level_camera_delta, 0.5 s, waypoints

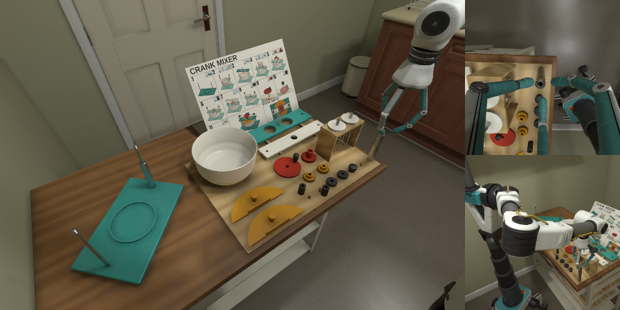R 435 468 573, -1 100 0, 8 0 -100, 32, tips 0 -23 199, 20 11 199, -19 12 199. Base. Camera 616, -3 70 72, 100 5 0

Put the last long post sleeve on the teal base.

R496563502501501500500i499500500m500500500 B500500500
